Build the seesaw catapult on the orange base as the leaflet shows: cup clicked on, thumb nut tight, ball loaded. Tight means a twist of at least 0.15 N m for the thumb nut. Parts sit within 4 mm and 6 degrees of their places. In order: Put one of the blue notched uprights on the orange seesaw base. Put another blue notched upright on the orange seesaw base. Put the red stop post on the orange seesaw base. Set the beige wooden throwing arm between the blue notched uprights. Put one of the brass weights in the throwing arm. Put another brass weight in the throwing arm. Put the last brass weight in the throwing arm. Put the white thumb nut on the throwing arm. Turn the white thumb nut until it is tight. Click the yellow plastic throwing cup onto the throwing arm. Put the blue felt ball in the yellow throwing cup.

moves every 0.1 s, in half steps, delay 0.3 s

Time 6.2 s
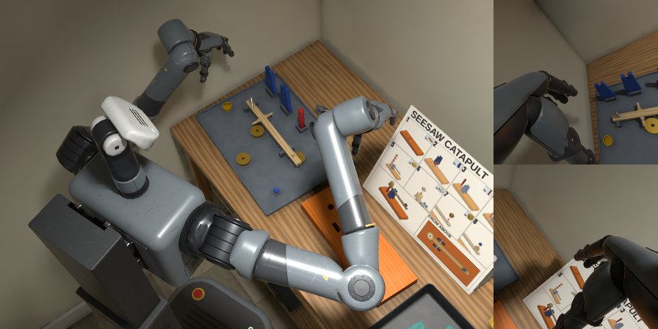C556 R541805470499600500558500581096t517487622i529606624m506607625r482607621e525797369 L443819550500600500442500419096t517513622i529394623m506393625r482393621e375841511

hold
B500500495
B500500483
B500500466
R503500494 L503498497 B500500450
L504498496 B500500439
L504500496 B500500433
B500500432
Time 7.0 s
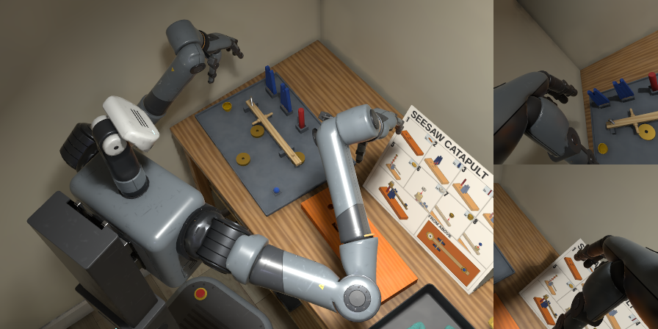C556 R544805461499600500563501577096t517487622i529606623m506607625r482607621e523797363 L452819547500600500437500423096t517513622i529394623m506393625r482393621e380841512

B500500435
B500500442
B500500453
B500500467
L497500503 B500500484
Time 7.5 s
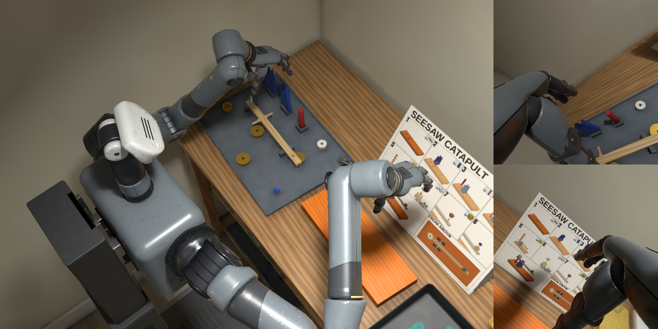C556 R552805423499600500581501559096t517487622i529606623m506607625r482607621e507797334 L484819529500600500419500441096t517513622i529394623m506393625r482393621e406840514

R499500507 L496500504
hold
R500498503
L500500500
hold
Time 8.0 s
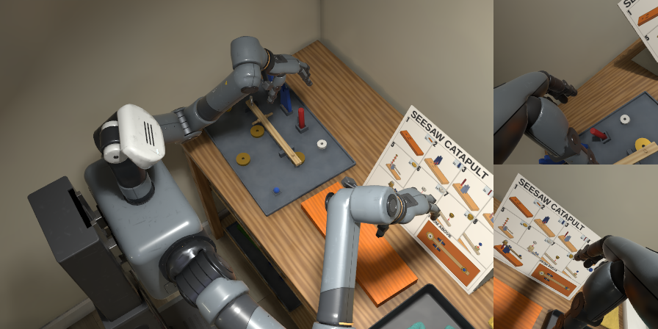C556 R553805411499600500585500552096t517487622i529606623m506607625r482607621e499797323 L494819522500600500415500448096t517513622i529394623m506393625r482393621e417840513

hold
hold
hold
hold
Lr501511502
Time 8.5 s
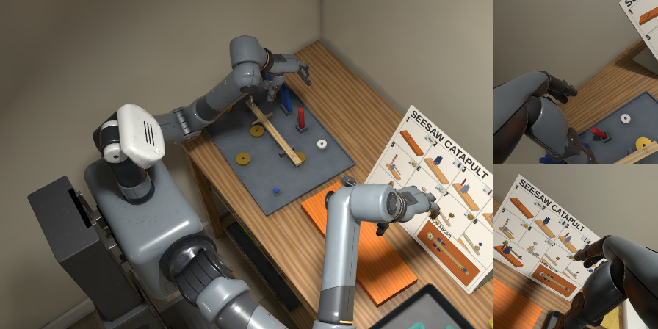C556 R553805411499600500585500552096t517487622i529606623m506607625r482607621e499797324 L493819522500600500415500448096t517513622i529394623m506393625r482393621e416841514

Lr504542495
Lr505563468
Lr503550450
Lr501523457
hold
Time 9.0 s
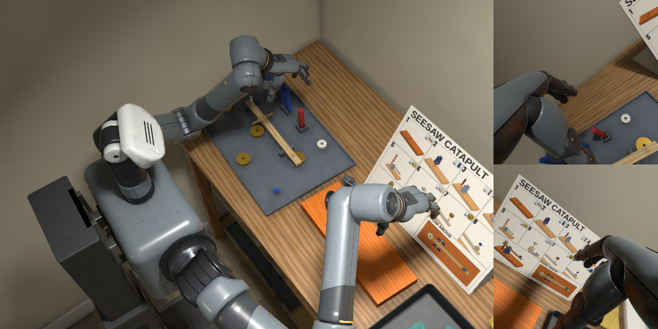C556 R553805411499600500585501552096t517487622i529606623m506607625r482607621e499797324 L493819522500600500415500448096t517513622i529394623m506393625r485424620e416841514

Lr500501493
Lm500501500r500499495
R500504500501498499500t500506502i499494501m500494500r501494500 L500502503t500494502i499506501m500506500
R501508496501494499500t500511502i499489501m500488500r501488500 L499504507t500489502i499511501m500512500
R503518492506486497500t500512501i499489501m500488500r501488500 L497508514t500488501i499511500m500512500
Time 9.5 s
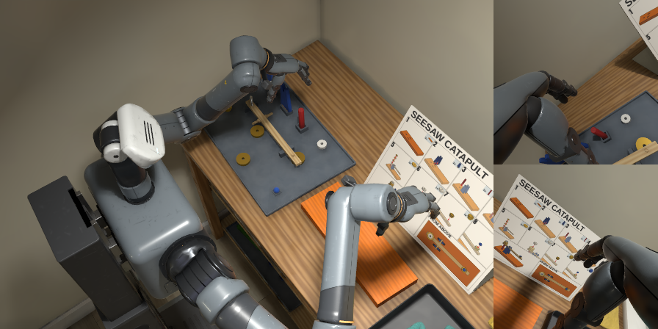C556 R553805411499600500585501552096t517487622i529606623m506607625r482607621e499797324 L493819522500600500415500448096t517513622i529394623m506393625r487461570e416841514

R506530489510480496500t500512500i499488500m500488500r501489500 L498514521t500488500i499512500m500512500
R506536486511476494500t500510500i499488500m500488500r501488500 L498518527t500490500i499512500m500512500
R507538485511474494500t500511500i499489500m500488500r501488500 L495520530t500488500i499513500m500512500
R507540485511472494500t500505500i500499500m500499500r500495500 L495520530t500492500i499506500
R509540486511472494500t500517499i500494500m500497500r500496500 L495520530t500490499i500503500m500503499r500500499
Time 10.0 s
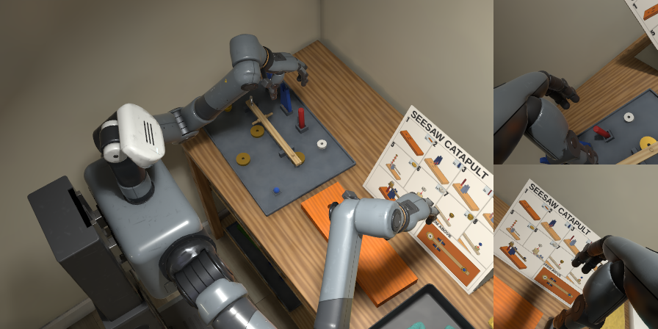C556 R554810410502600506578495562071t517503624i527590625m506591625r483591621e495803321 L493821526499600500415500448072t517498624i527410625m506409625r487460567e414841514

R510540485511474494500t500502500i500497500m500496500 L497520531t499500500i500502500m500502500r500499500
R509542483513474493500t500501500i500498500m500498500 L497520531t500497500i500503500m500504500r500500501
R509542483513474493500t501513498i499490499m500493499r500499500 L495520530t500491500i500505500m500505500r500500499
R507542485511474494500t500499500i500499500m500498500 L495520530t502476496i499511499m500511498r500500497
R509542486511472494500m500499500 L495520530t500499500i500501500m500501500r500501500
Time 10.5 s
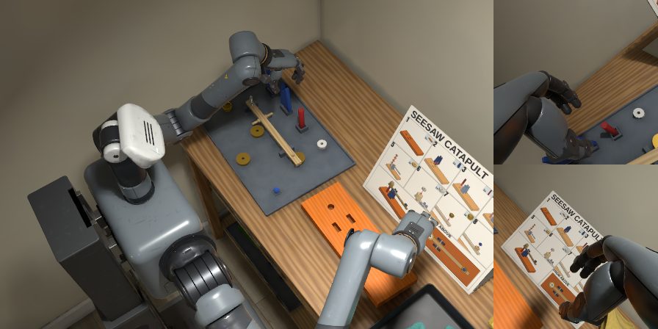C556 R557821406504598518559483579049t517516624i527580625m506582625r484581621e487817319 L492827535499600500415500448051t517487624i527420625m506419624r487459566e409843514

R510540485511472494500 L495520530t500508501m500497501r500500502
R510540485511474494500i500502500 L497520528r500500502
R509540483511474494500 L495520530i500498500
R509540483511472494500 L495520530i500499500
R509540483511472494500 L495520530
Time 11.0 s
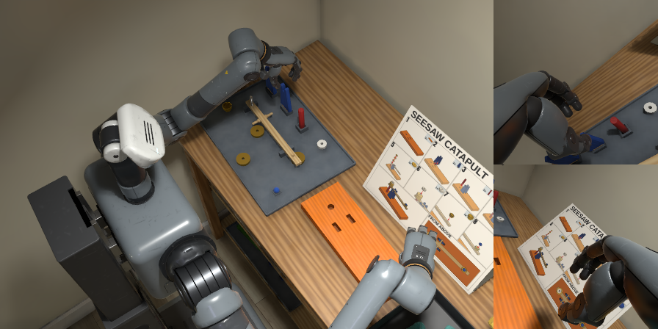C556 R559832402503595531535470589049t517514624i526579625m506580624r484581621e481827321 L491833543500600500415500448041t517481624i526424625m506423624r487460567e405844515

R510542485511472494500 L497522531
R510542485511472494500 L497520531
R509540486511474494500 L497520528
R509538486511476494500 L498518527
R507532487510480496500 L497514523
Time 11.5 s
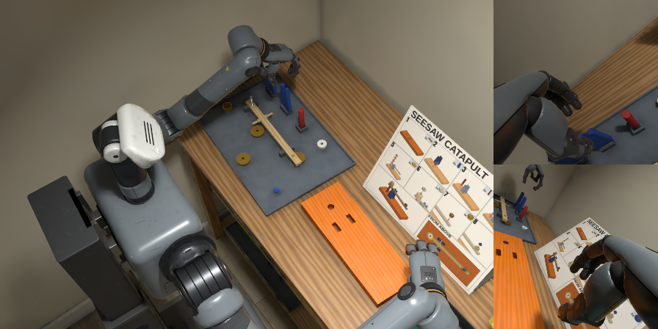C556 R561844398499591542509458590049t517514624i527580625m506580624r484581621e482833326 L490838551499600500415500448045t517484624i526423625m506422625r487460567e402844515

R504520493506486497500 L498510516
R503510497501492499500 L499506507
hold
hold
L500500500t500498500m500501500
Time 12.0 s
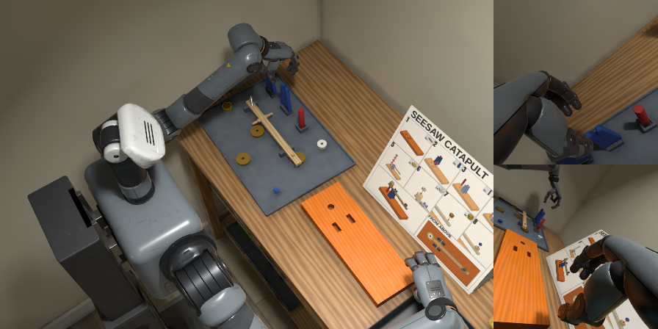C556 R563852395494587549491450586049t517514624i527580625m506580624r484581621e486835332 L489843557499600500415500448045t517484624i526423625m506422625r487460567e400844516

L500506500t500494500i500505500m500505500
L501514501
L501524501t500495500i500505500m500505500
L500534500t500499500i500502500m500502500
L500538500t500491498i500504500m500504499r500500499
L500540503500502500500t500498500i500502500m500502500r500500499
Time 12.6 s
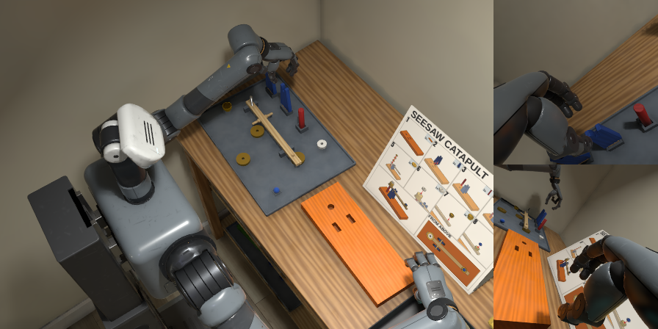C556 R563852395494587549490450586049t517514624i527580625m506580624r484581621e487835333 L489844557500600500415500448037t517480624i526426625m506426625r487460567e400845515

L500542503t500493498i500503499m500504499
L501540501t501484496i499508498m500508498r500500497
L501540501t500502500i500500501m500500501r500500501
L501536501i500498501m500497501
L503528500m500496501
